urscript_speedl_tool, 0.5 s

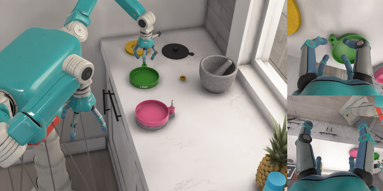R -171 923 928, 0 100 0, 35 0 94, 126, tips 0 -73 123, 72 0 123, 0 72 123, -72 0 123. L 34 1203 1679, 0 100 0, 99 0 -11, 55, tips 0 35 123, 34 0 123, 0 -34 123, -34 0 123. Base. Camera 1284, 1 66 75, 100 -2 0

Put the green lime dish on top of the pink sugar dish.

speedl(in_tool([0.000, 0.000, 0.000, 0.00, 0.00, 0.00]), a=5) # right
rq_move(0) # right
set_thumb([0.000, 0.000, 0.000]) # right
set_index([0.000, 0.000, 0.000]) # right
set_middle([0.000, 0.000, 0.000]) # right
set_ring([0.000, 0.000, 0.000]) # right
speedl(in_tool([0.015, -0.003, 0.020, 0.00, -0.01, -0.15]), a=5) # left
rq_move(144) # left
set_thumb([0.000, 0.000, 0.000]) # left
set_index([0.000, 0.000, 0.000]) # left
set_middle([0.000, 0.000, 0.000]) # left
set_ring([0.000, 0.000, 0.000]) # left
set_base([-0.001, 0.000, 0.000])
